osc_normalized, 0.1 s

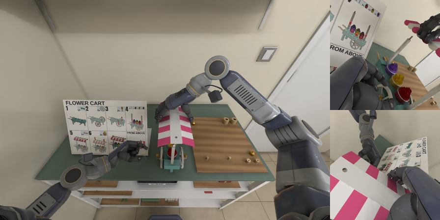R 433 -36 270, -5 2 -100, -1 100 2, 96, tips 15 -20 119, 21 113 120, 4 113 122, -13 113 119, -28 105 102. L 363 90 149, -2 -97 -26, -100 2 0, 14, tips 15 -26 124, 15 -68 126, 7 -44 74, -10 -40 66, -22 -40 59. Base. Head 0 41. Camera 117 1 608, 75 0 -66, 0 -100 0

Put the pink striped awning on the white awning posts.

[0.001, 0.008, -0.018, 0.000, 0.000, 0.000, -1.00, 0.000, 0.000, 0.000, 0.000, 0.000, 0.000, 0.000, 0.000, 0.000, 0.000, 0.000, 0.000, 0.000, 0.000, 0.000, 0.000, 0.000, 0.000, 0.000, 0.000, 0.000, 0.70, 0.000, 0.000, 0.000, 0.000, 0.000, 0.000, 0.000, 0.000, 0.000, 0.000, 0.000, 0.000, 0.000, 0.000, 0.000, 0.000, 0.000, 0.000, 0.000, 0.000]
